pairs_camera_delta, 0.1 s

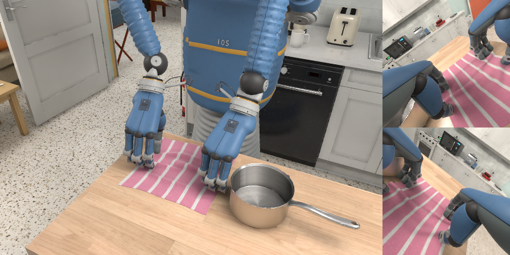R -135 96 1116, -1 82 57, -27 54 -79, 53, tips 27 35 198, 37 116 199, 7 111 199, -22 111 194. L 83 151 1038, -1 82 57, 55 -47 69, 53, tips 26 -34 198, 37 -114 200, 7 -112 199, -22 -111 194. Camera 737, 1 -82 -57

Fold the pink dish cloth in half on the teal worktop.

R: position x=+0 y=+2 z=+5 rotation rx=+0.5 ry=+0.0 rz=+0.0 grip=-6 thumb thumb_x=+0 thumb_y=+3 thumb_z=+0 index index_x=+0 index_y=-2 index_z=+0 middle middle_x=+0 middle_y=-5 middle_z=+0 ring ring_x=+0 ring_y=-5 ring_z=+0 | L: position x=+1 y=+2 z=+4 rotation rx=+0.3 ry=+0.1 rz=-0.2 grip=-8 thumb thumb_x=+0 thumb_y=-5 thumb_z=+0 index index_x=+0 index_y=+5 index_z=+0 middle middle_x=+0 middle_y=+4 middle_z=+0 ring ring_x=+0 ring_y=+5 ring_z=+0
